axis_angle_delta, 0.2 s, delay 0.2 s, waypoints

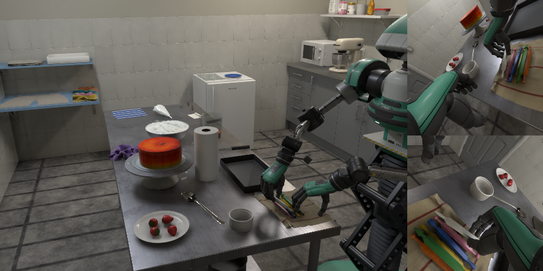R 566 -28 888, -9 -2 -100, 97 21 -9, 10, tips 16 33 125, 21 58 126, 4 58 125, -13 53 122, -28 53 109. L 551 170 945, 11 -10 -99, -73 67 -14, 60, tips 15 -10 124, 21 -84 125, 4 -85 125, -13 -85 121, -28 -87 109. Base. Camera 1227 1047 1594, -31 -89 -34, -94 33 -1

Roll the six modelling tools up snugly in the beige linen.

right position: -0.8 0.0 0.3; rotation: -0.32 0.81 -0.49 3.1; gripper: 0.0; thumb: 0.1 1.2 -0.3; index: -0.1 -0.8 -0.3; middle: 0.0 -0.2 -0.1; ring: 0.1 -0.2 0.0; little: 0.0 0.0 0.0
left position: 0.0 0.0 -0.1; rotation: 0.07 -0.90 0.43 0.6; gripper: 6.0; thumb: 0.0 -0.1 0.0; index: 0.0 0.0 0.0; middle: 0.0 0.0 0.0; ring: 0.0 0.0 0.0; little: 0.0 0.1 0.0
base: 0.0 0.0 0.0
